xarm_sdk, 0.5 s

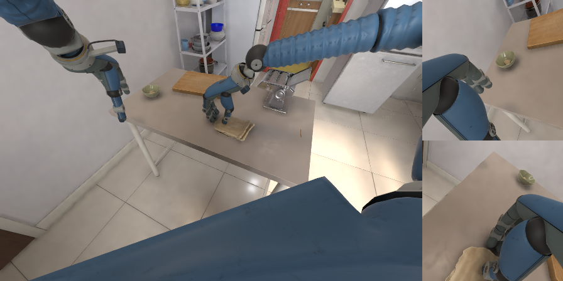R 637 -246 29, -5 -5 -100, 71 70 -7, 35, tips 25 44 198, 37 105 200, 7 104 199, -22 106 194. L 697 136 167, 0 0 -100, -100 0 0, 154, tips 26 17 196, 37 -167 198, 7 -168 200, -22 -169 194. Camera 93 -28 521, 63 -21 -75, -32 -95 0
right.set_servo_cartesian([636.6, -246.4, 28.7, -176.1, 0.3, 134.3])
right.set_gripper_position(192)
right.move_thumb(25.5, 44.0, 198.2)
right.move_index(36.8, 104.6, 199.6)
right.move_middle(7.0, 104.5, 199.0)
right.move_ring(-22.0, 106.0, 193.8)
left.set_servo_cartesian([696.9, 135.6, 167.1, 179.9, 0.1, -90.0])
left.set_gripper_position(850)
left.move_thumb(26.4, 17.3, 196.4)
left.move_index(37.1, -167.1, 198.5)
left.move_middle(7.1, -167.7, 199.6)
left.move_ring(-22.1, -168.5, 193.7)

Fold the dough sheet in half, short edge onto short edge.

right.set_servo_cartesian([636.6, -246.3, 24.5, -175.3, -0.1, 134.4])
right.set_gripper_position(159)
right.move_thumb(26.6, 44.1, 197.9)
right.move_index(36.8, 100.4, 199.7)
right.move_middle(7.0, 101.2, 199.0)
right.move_ring(-22.0, 101.4, 193.8)
left.set_servo_cartesian([697.0, 135.6, 167.0, 179.9, 0.1, -90.0])
